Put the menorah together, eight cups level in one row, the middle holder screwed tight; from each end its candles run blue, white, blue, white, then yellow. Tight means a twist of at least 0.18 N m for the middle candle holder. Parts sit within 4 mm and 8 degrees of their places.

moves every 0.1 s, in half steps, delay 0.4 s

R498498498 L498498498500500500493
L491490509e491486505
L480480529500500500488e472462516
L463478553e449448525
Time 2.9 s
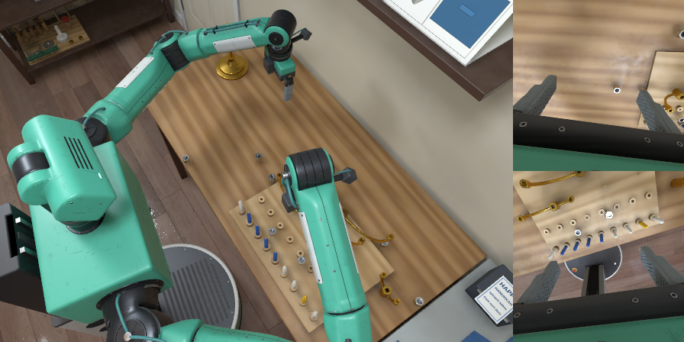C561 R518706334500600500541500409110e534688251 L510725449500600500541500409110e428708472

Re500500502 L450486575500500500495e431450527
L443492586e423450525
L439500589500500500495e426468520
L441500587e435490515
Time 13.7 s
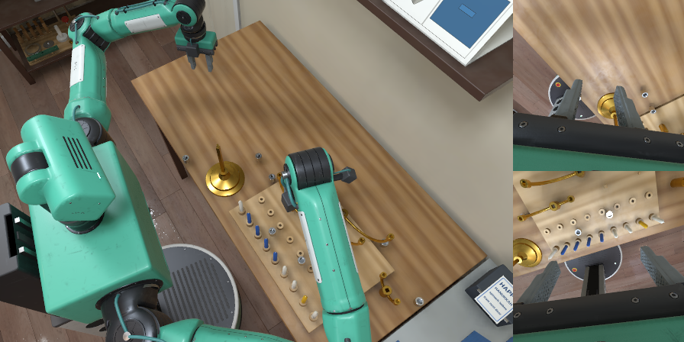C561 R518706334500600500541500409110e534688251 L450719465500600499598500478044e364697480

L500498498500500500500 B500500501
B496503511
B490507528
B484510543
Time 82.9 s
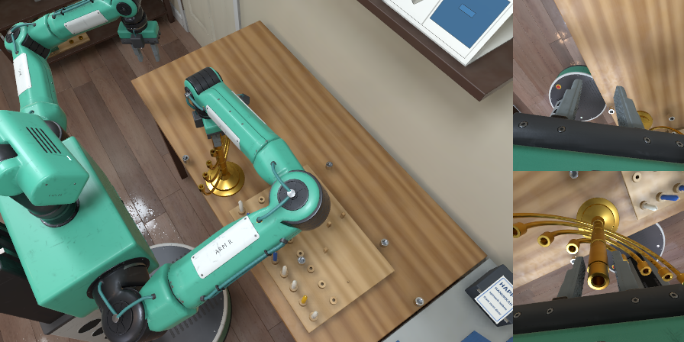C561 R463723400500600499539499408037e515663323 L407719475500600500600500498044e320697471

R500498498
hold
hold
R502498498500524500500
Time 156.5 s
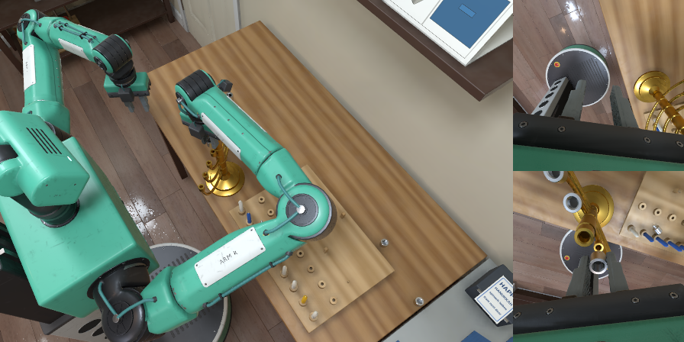C561 R461717391500600500588500453022e517663317 L406720425500600500600500503034e333689475

R501530496e503508504
R499534496
R500526498
R499514496
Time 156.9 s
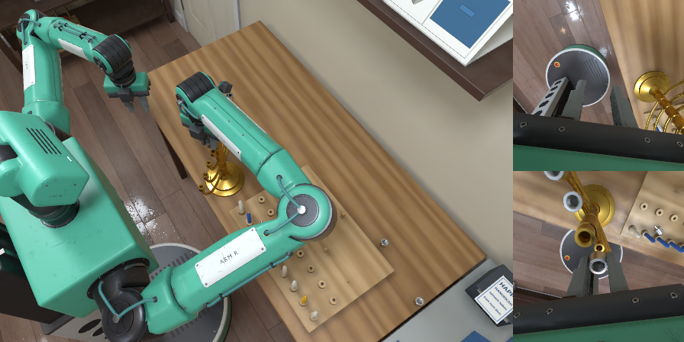C561 R461718391501600500588500453022e517664317 L406720425500600500600500503034e332689475

R497504496
hold
hold
R498502498
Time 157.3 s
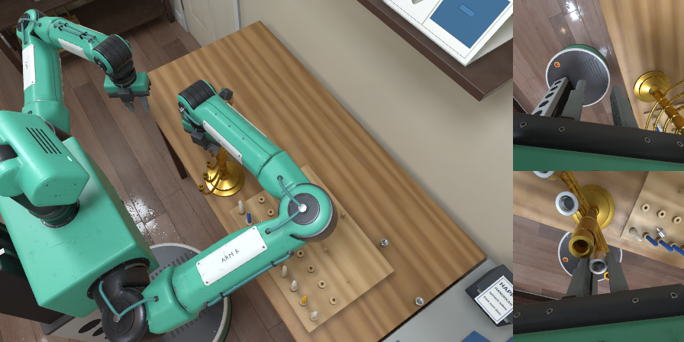C561 R461724391501600500588499453022e518666318 L406720425500600500600500503034e332689475

R498506498500500500514
R498506498500500502512
hold
R499498496
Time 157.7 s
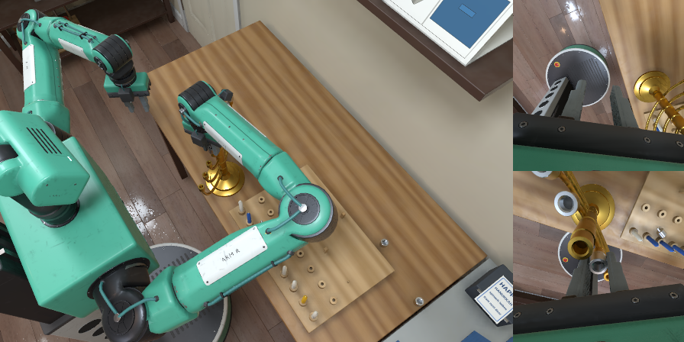C561 R461724391501600500588499453022e518666318 L406720425500600500600500503034e332689475

R501492496
R501468496
R503446496
R514442486500504498500
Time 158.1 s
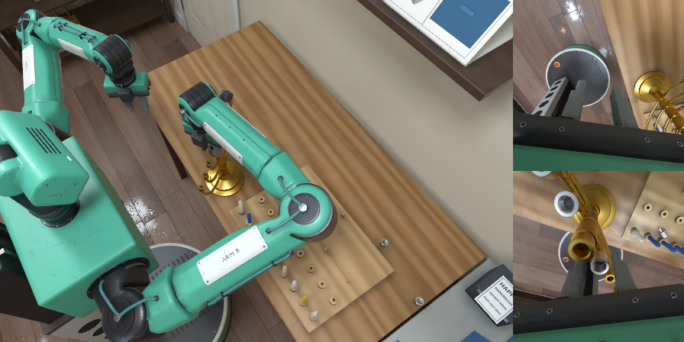C561 R461725391500600500588500453034e518667318 L406720425500600500600500503034e332689475

R533452473500510500505
R557478456500512500500e524496436
R577506443500512500497e532510419
R584522436500512500500e535524413
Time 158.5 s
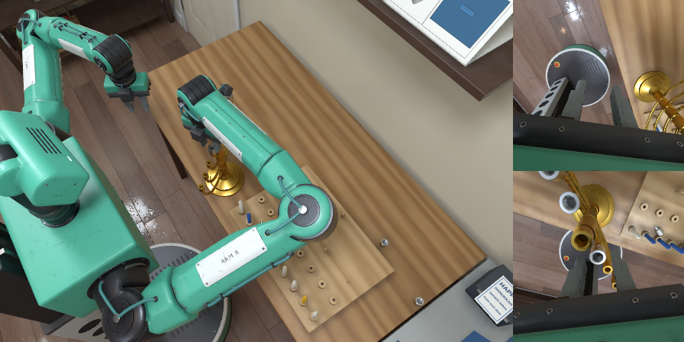C561 R462716390501600500588499452034e518663316 L406720425500600500600500503034e332689475

R584530434500510500500e532534411
R582536435500510500500e527536412
R580540437500510500500e521538414
R579540441500510498500e515536419
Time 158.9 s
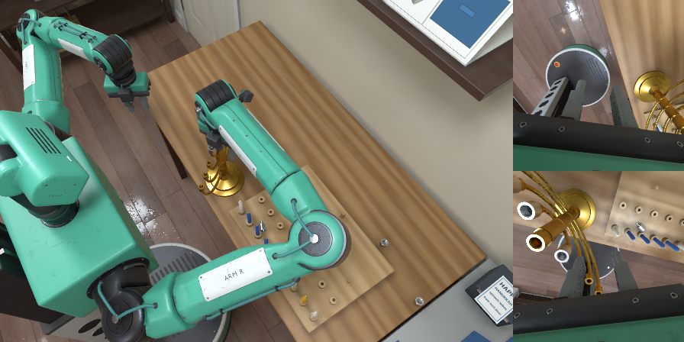C561 R478716379500600500583500444036e524664299 L406720425500600500600500503034e332689475

R581542445500510498503e510536424
R582540449500510500500
R584540452498510500500
R587542456498510500500
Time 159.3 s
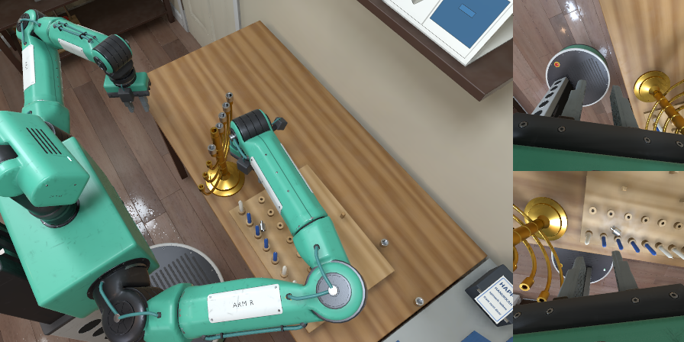C561 R496725366501600501578500438036e529672279 L406720425500600500600500503034e332689475

R589544458500510498500
R590544462500508498500e498526454
R590542466500508500500e497522466
R591540472500510500500e499524474
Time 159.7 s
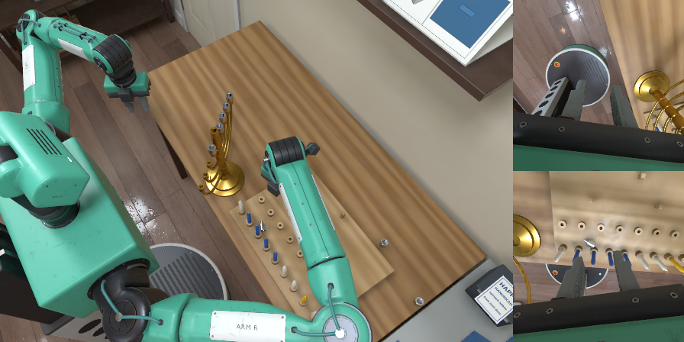C561 R515734356500600500573500432039e530681264 L406719425500600500600500503034e332689475

R592540476500510498500e500524484
R594538477500510498500e501522494
R594540477500510498500e502520502
R592540482502510498500e503518506
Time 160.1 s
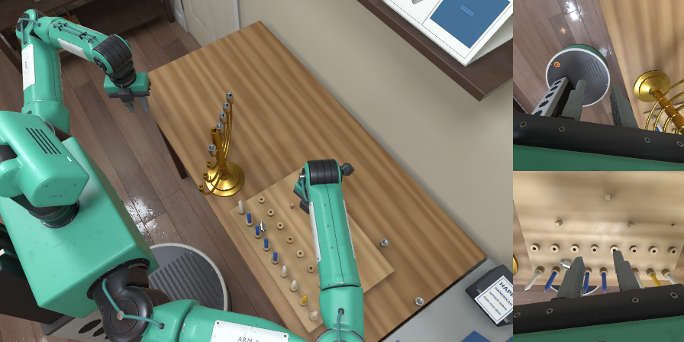C561 R535744348500600500568500427039e529686255 L406720425500600500600500503034e332689475

R591542486502510498500e506520517
R593544488500510500500e508522527
R595546489500510500500e509522537
R595548489500510498500
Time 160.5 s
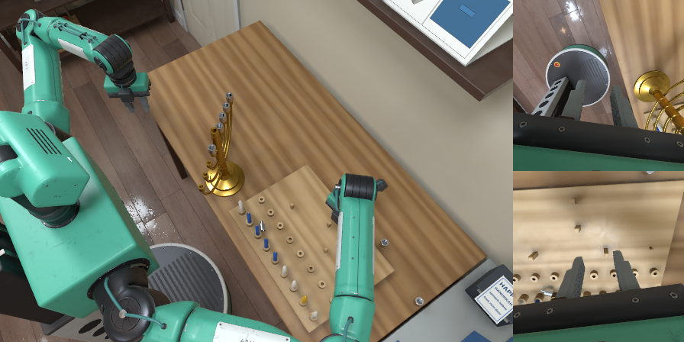C561 R556753344500600500563500422039e530691254 L406720425500600500600500503034e332689475

R587548490502508498500
R565546491502508498500
R541538492
R518522498500502498500
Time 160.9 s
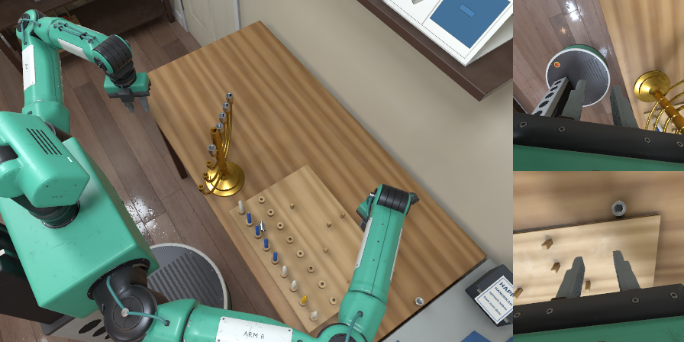C561 R577764341499600499556500417039e531696261 L406719425500600500600500503034e332689475

R504504499500502498500
hold
hold
hold
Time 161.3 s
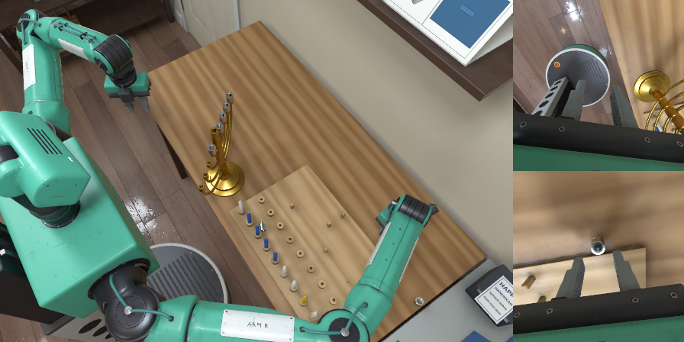C561 R588772339500600500553500415039e532700266 L406719425500600500600500503034e332689475

hold
R498498502
R499498504
hold
